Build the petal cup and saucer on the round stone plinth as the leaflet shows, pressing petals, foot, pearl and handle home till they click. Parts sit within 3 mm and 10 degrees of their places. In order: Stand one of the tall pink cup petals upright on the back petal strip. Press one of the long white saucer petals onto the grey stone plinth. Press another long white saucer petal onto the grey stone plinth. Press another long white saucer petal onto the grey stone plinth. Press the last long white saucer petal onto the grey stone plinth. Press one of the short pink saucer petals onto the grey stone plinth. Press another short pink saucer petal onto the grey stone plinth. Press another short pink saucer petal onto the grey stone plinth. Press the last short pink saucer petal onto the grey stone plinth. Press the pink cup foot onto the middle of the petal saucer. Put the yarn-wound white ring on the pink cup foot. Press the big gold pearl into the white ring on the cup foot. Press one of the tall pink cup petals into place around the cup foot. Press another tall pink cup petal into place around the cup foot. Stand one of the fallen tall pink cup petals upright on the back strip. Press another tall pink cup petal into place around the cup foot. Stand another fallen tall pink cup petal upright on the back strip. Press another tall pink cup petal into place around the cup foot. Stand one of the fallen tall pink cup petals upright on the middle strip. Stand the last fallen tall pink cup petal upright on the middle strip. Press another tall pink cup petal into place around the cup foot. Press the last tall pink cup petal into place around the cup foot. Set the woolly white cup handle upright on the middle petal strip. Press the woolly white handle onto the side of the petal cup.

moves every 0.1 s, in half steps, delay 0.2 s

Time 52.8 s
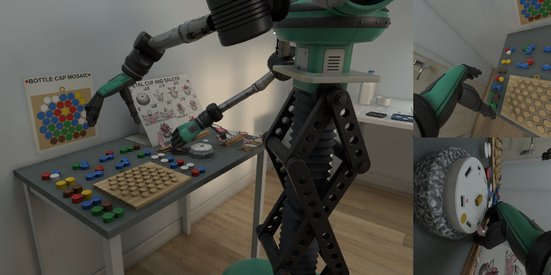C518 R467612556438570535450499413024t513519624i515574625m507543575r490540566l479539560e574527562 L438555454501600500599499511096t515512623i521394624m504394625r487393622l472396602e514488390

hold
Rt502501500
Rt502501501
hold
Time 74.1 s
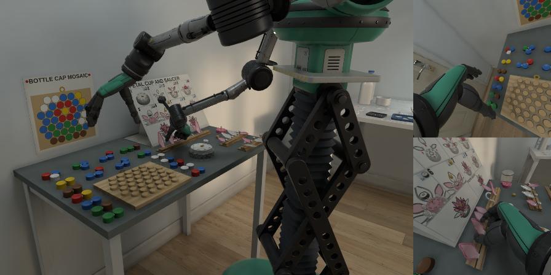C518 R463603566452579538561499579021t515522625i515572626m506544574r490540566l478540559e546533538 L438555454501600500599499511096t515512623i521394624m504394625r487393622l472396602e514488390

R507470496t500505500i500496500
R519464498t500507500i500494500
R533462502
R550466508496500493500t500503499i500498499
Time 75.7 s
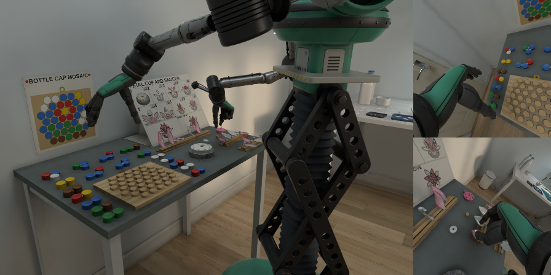C518 R520593579497600505557497582009t515529624i516564625m506543574r490540566l479539560e589526556 L438555454501600500599499511096t515512623i521394624m504394625r487393622l472396602e514488390

R550518513491500486500
R533520509495500491500
R521520506
R511514504
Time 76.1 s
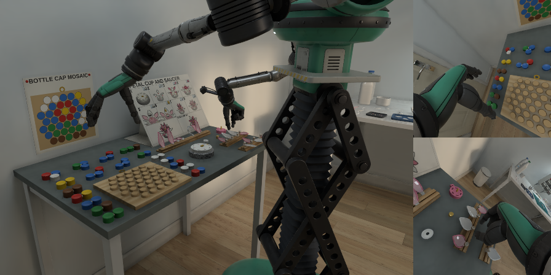C518 R529596581505600500557497582009t515529624i516564625m506543574r490540566l479539560e594524557 L438555454501600500599499511096t515512623i521394624m504394625r487393622l472396602e514488390

R504506502
R500502500
hold
hold
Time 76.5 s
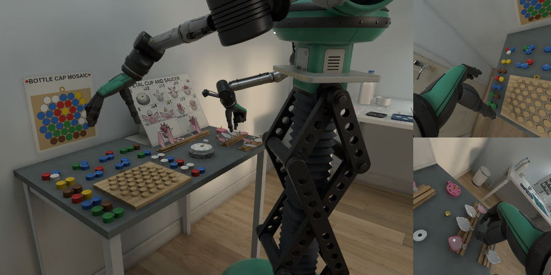C518 R531598581506600500557497582009t515529624i516564625m506543574r490540566l479539560e594524556 L438555454501600500599499511096t515512623i521394624m504394625r487393622l472396602e514488390

hold
R497508503500498500500
R495516507
R495524507
R497528505
R497528503
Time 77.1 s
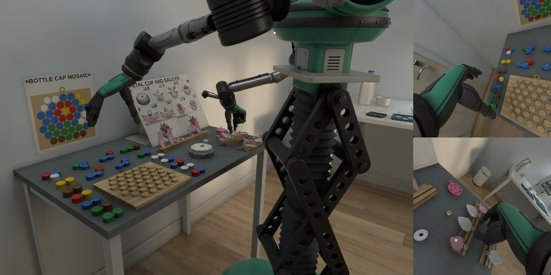C518 R530600582506600500556497583009t515529624i516564625m506543574r490540566l479539560e593524556 L438555454501600500599499511096t515512623i521394624m504394625r487393622l472396602e514488390

R498524501
R500518500
R500512500
R500506500
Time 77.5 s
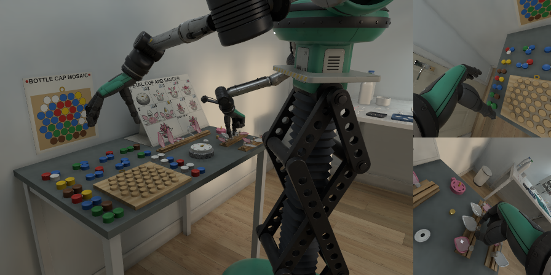C518 R529606583506600500556497582009t515529624i516564625m506543574r490540566l479539560e591526555 L438555454501600500599499511096t515512623i521394624m504394625r487393622l472396602e514488390

hold
hold
Rt500505500i500497500
hold
Rt500505500
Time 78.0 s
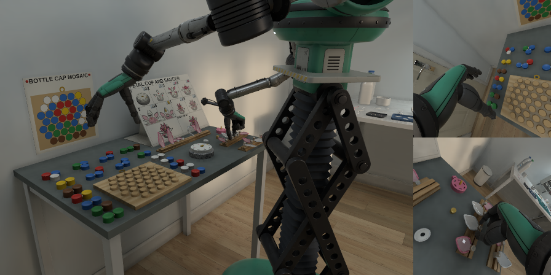C518 R529607583506600500556497583009t515529624i516564625m506543574r490540566l479539560e591526555 L438555454501600500599499511096t515512623i521394624m504394625r487393622l472396602e514488390

Rt500505500i500496500
Rt500504500
Rt500504500i500496500
Rt500502499i500499499
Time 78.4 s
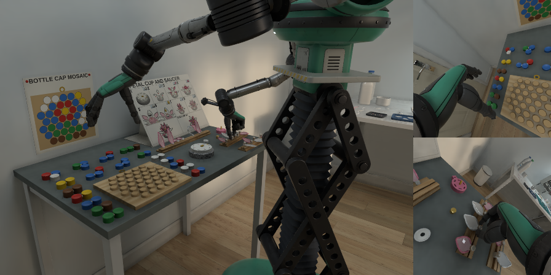C518 R529607583506600500556497582001t515536625i516560625m506543574r490540566l479539560e591526555 L438555454501600500599499511096t515512623i521394624m504394625r487393622l472396602e514488390

Rt500504498i500496499m500500498r500500498l500500498
Rm500500497r500500497
Rt500505499i501495499l501500497
Rm500500497r500500497
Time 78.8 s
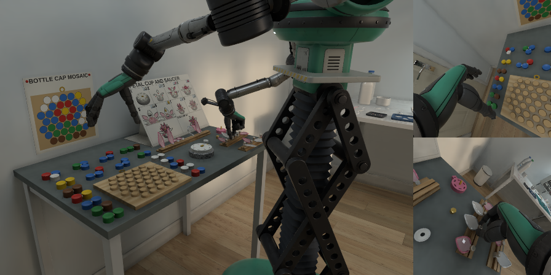C518 R530607583506600500556497582000t515536624i516560625m506544573r490540565l479539559e591526555 L438555454501600500599499511096t515512623i521394624m504394625r487393622l472396602e514488390

Rm500500497r500500497l501501498
Rt500506499m500500497l500501498
R500496500m500500497r499501498
R500490500
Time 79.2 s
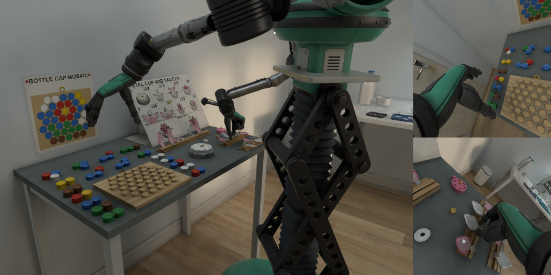C518 R529607583506600500556497582000t515537625i516559625m506544570r490540562l479540556e591526555 L438555454501600500599499511096t515512623i521394624m504394625r487393622l472396602e514488390

R501484502
R501480502e506492511
R500480500
R500486500
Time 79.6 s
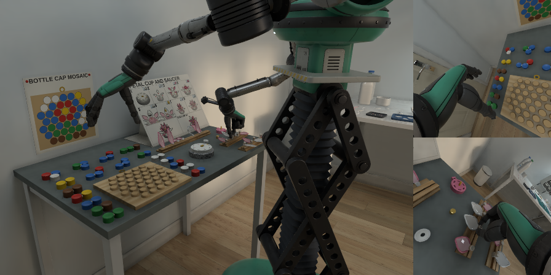C518 R530605583505600500556497582000t515537625i516559625m506544567r490541560l479540555e592525556 L438555454501600500599499511096t515512623i521394624m504394625r487393622l472396602e514488390

R502492499
hold
hold
Rt501505498r500501499l500500499
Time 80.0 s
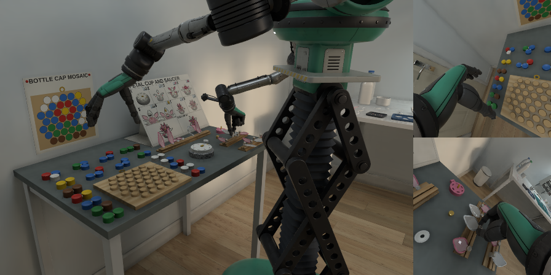C518 R530602583505600500556497583000t515537625i516559625m506544567r490541560l479540555e592524557 L438555454501600500599499511096t515512623i521394624m504394625r487393622l472396602e514488390

hold
R499496498
R499490498
R493482495
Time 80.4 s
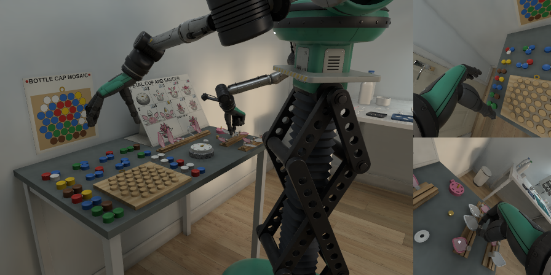C518 R530602583506600500556497583000t515537624i516559625m506544567r490542560l478540554e592524557 L438555454501600500599499511096t515512623i521394624m504394625r487393622l472396602e514488390

R487474490
R475470482500498500500
R466468471500496500500
R453466461501492502500
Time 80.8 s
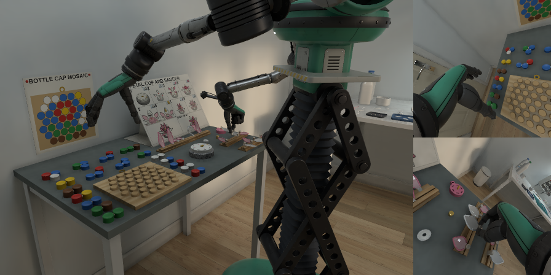C518 R527597581506600500556497583000t515537624i516559625m506544567r490542560l478540554e591525557 L438555454501600500599499511096t515512623i521394624m504394625r487393622l472396602e514488390

R441466453503490500500e460516499
R430466444503488500500e446520498
R421466436504488502500e436524491
R414470431503486503500e430526478
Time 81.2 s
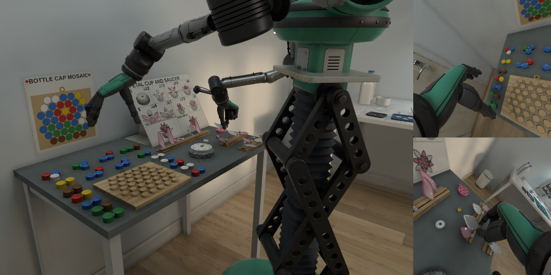C518 R517591573505600502551496586000t515537624i516559625m506544567r490542559l478540554e584528556 L438555454501600500599499511096t515512623i521394624m504394625r487393622l472396602e514488390

R410476429503486503500e430532444
R413482429501486502500e434532423
R421490433501488502500t502505499e437522430
R434502445503490503500
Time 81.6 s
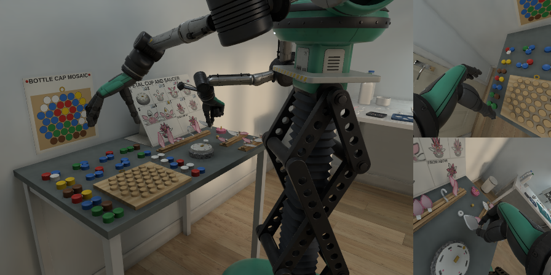C518 R500586559503600504543495590000t515537624i516559625m506544567r490542559l478540554e569534546 L438555454501600500599499511096t515512623i521394624m504394625r487393622l472396602e514488390

R450514458
R468524474501496502500
R485528489
R496524498
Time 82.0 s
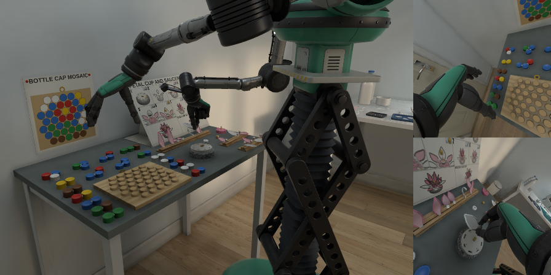C518 R488587548502600505538494592000t516537625i516559625m506544567r490542559l478540554e560536538 L438555454501600500599499511096t515512623i521394624m504394625r487393622l472396602e514488390

R500514500
hold
R503502500
hold
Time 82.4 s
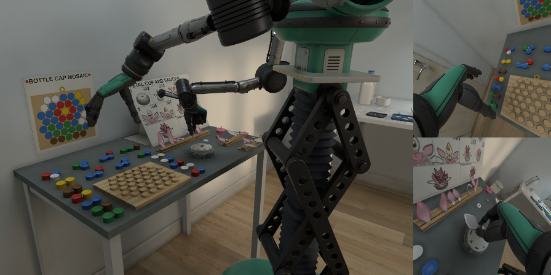C518 R486591547502600506537494593000t516537625i516559625m506544567r490542559l478540554e559536538 L438555454501600500599499511096t515512623i521394624m504394625r487393622l472396602e514488390

R500500500
hold
hold
hold
R500504500500498500500
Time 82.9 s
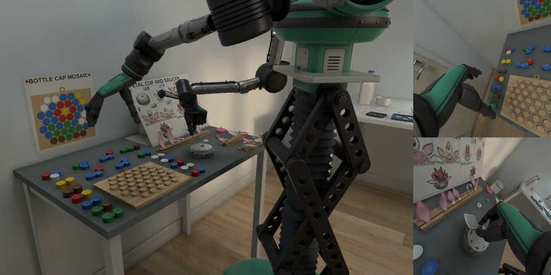C518 R486591547502600506537494593000t516537625i516559625m506544567r490542559l478540554e559536538 L438555454501600500599499511096t515512623i521394624m504394625r487393622l472396602e514488390

R502510499
R500516497500496500500
R499520496500492500500
R499520496500492500500
R500516497500494500500
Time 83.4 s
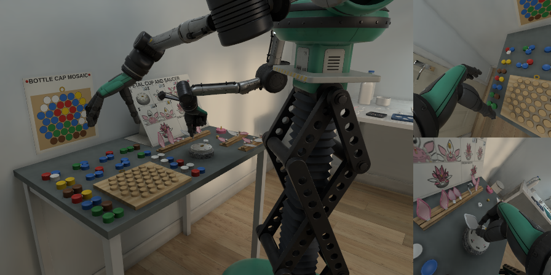C518 R486594547502600506535494593000t516537625i516559625m506544567r490542559l478540554e559536538 L438555454501600500599499511096t515512623i521394624m504394625r487393622l472396602e514488390

R502510499
R500506500
R500502500
hold
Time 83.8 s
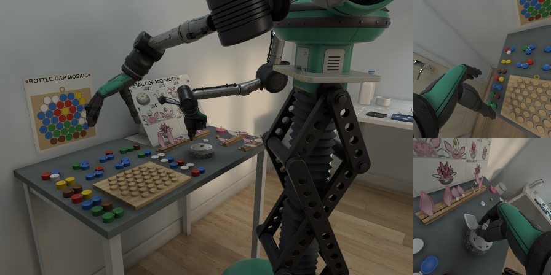C518 R486597547502600506532494595000t516537625i516559625m506544567r490542559l478540554e560536538 L438555454501600500599499511096t515512623i521394624m504394625r487393622l472396602e514488390

hold
R502502499499498498500t500507498i501493498m500500499
R502508499r500500499l501501499
R503510500497500497500m500501498r500500498
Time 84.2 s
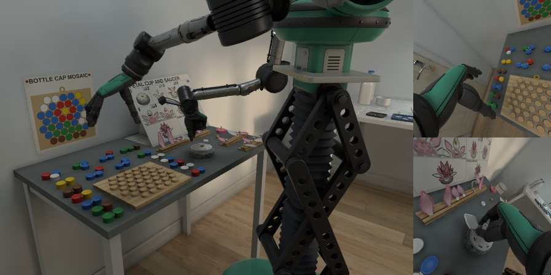C518 R486597546502600505531494595000t516537625i516559625m506544567r490542559l478540554e560536538 L438555454501600500599499511096t515512623i521394624m504394625r487393622l472396602e514488390

R501510502
R500510500r500501499l500500499
R500512500
R500512500
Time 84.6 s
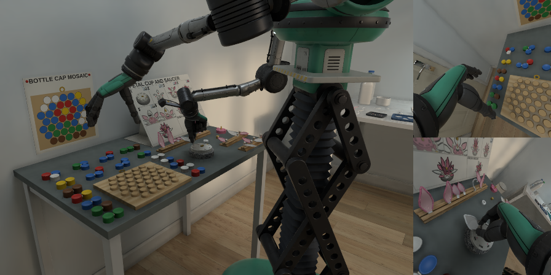C518 R487600546503600504531495595000t516537625i516559625m507545565r490542558l478541553e559536537 L438555454501600500599499511096t515512623i521394624m504394625r487393622l472396602e514488390

R500512500
R500512500
R500512500
R500512500
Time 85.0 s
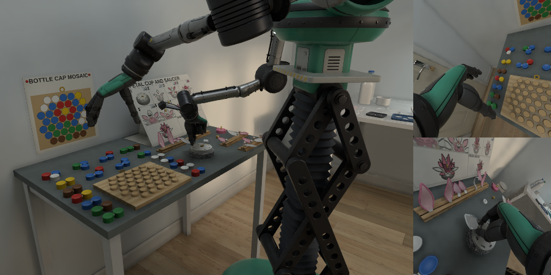C518 R487602546503600504531495595000t516537625i516559625m507545565r490543558l478541552e559536537 L438555454501600500599499511096t515512623i521394624m504394625r487393622l472396602e514488390

R502512499
R500498500
hold
R500500500
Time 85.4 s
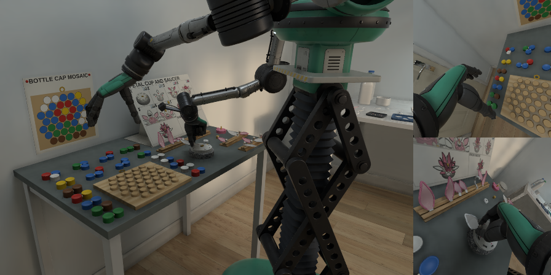C518 R486603546503600504531495595000t516538624i516560626m507545565r490543558l478541552e558536536 L438555454501600500599499511096t515512623i521394624m504394625r487393622l472396602e514488390

hold
hold
hold
Rt501505498i501494498m500500499
